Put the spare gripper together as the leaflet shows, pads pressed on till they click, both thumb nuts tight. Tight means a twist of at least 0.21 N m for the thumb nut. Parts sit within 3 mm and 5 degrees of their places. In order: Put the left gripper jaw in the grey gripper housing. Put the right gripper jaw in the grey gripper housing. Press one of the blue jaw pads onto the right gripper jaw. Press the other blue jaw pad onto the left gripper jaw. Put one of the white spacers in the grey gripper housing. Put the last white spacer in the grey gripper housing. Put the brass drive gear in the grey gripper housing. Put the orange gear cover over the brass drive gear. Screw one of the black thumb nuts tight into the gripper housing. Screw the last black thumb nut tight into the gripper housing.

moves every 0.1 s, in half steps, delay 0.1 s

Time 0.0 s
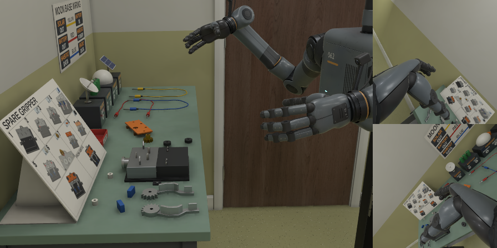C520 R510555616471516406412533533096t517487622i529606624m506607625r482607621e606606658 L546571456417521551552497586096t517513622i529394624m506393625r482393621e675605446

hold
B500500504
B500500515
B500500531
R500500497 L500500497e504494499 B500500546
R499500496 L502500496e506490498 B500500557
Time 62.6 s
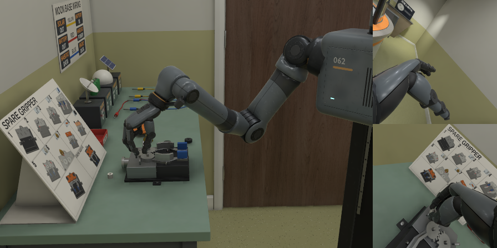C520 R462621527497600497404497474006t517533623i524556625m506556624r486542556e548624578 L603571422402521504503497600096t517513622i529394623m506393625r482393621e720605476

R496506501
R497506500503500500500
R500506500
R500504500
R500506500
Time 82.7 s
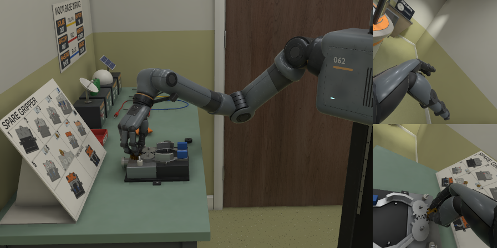C520 R458627539498600495447495415008t516533623i524556624m506559624r487542557e542614600 L604571422402521504503497600096t517513622i529394623m506393625r482393621e720605476

R499498498t500499500
R499494498t501499500i500502500m500502500
R500488500t500499500i500503500m500502500
R501480504500502500500t500499500i500503500m500503500
R496462524500504500500t500493499i501511500m500509500r500499504
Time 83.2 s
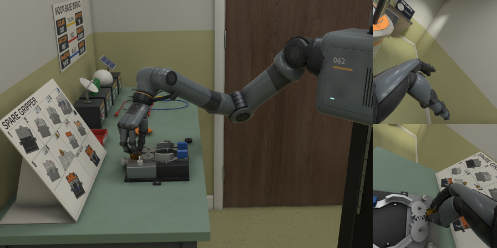C520 R458624539498600495447495416014t517530624i525560625m506562624r487542557e542614600 L603571422402522504503497600096t517513622i529394623m506393625r482393621e720605476

R493448550500508500500t500487500i501515500m500514500r500499505
R490460584502516499500t500483500i502519500m500518501r500499505
R487480610502520499500t500482500i502519500m500519500r500499505
R485492622502522499500t500482500i502518500m500519500r500499505e521498537
R482496625502522499500t500486500i501513500e520498533
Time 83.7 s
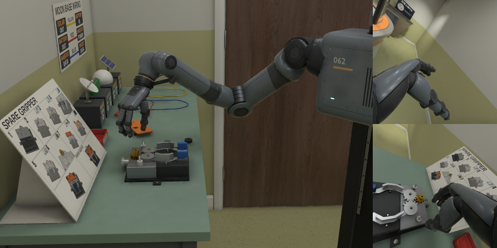C520 R455616559498600496437496423055t517511624i527582625m506584625r487541564e543611607 L603571422402521504503497600096t517513622i529394623m506393625r482393621e720605476

R483502623503520497500m500506500
R485504622503520497500
R485510622502522499500i500501500
R485514622503522500500
R484518621503522500500
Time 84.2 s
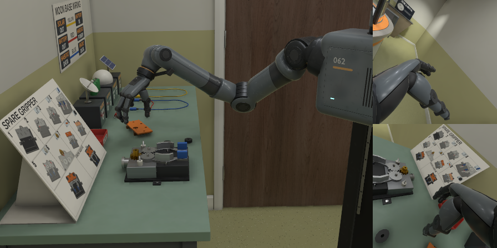C520 R451618596499600497421498439076t516500624i528592625m506593624r487540566e548609617 L603571422402521504503497600096t517513622i529394623m506393625r482393621e720605476

R485522619502522499500
R487526615503520500500
R486528605503518500500
R490538576503514500500
R493542545503508500500
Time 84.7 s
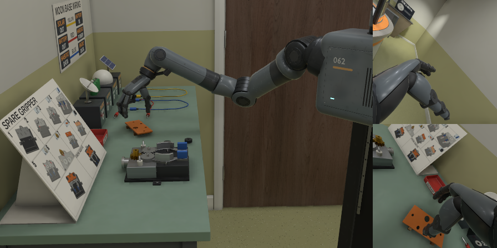C520 R448624623499600498412499452076t516500624i528593625m506593624r487540566e550606622 L603571422402521504503497600096t517513622i529394623m506393625r482393621e720605476

R497530518503504500500
hold
hold
hold
R500512500
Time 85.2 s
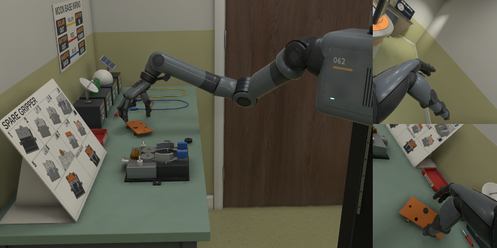C520 R447630627499600500411499455076t516500624i528593625m506593624r487540566e550607622 L603571422402521504503497600096t517513622i529394623m506393625r482393621e720605476

R501524502
R503534500499500498500
R503538500
R501534502
R500526500
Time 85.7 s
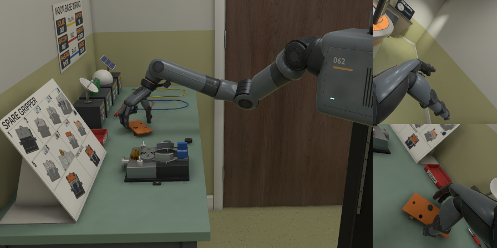C520 R448637627500600499411500455076t516500624i528593625m506593624r487540566e552609621 L603571422402522504503497600096t517513622i529394623m506393625r482393621e720605476

R500514500
hold
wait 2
Rt500505500i500496500m500495500
hold
Ri500496500m500495500
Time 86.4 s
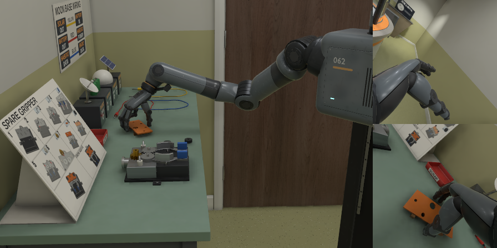C520 R448640627500600499411500455072t516502624i528591625m506591624r487540566e552609621 L603571422402522504503497600096t517513622i529394623m506393625r482393621e720605476

Rt500505500i500495500m500495500
Rm500495500
Rt500504500i500495500m500495500
Rt500499500i500495500m500495500
Ri500495500m500495500
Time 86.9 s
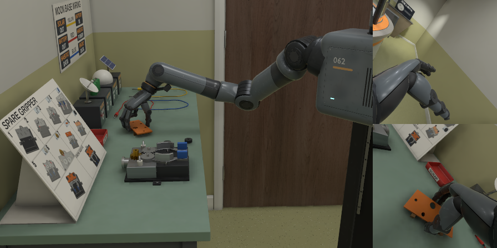C520 R448640627500600499411500455060t517508624i527584625m506583624r487540566e552609621 L603571422402522504503497600096t517513622i529394623m506393625r482393621e720605476

Ri500495500m500500501
Ri500495500m500501500
Rt500501500i500499500m500499500
Rt501509500i500497500m500495499r500500499
Rt501517499i500494499m500492498r500500497
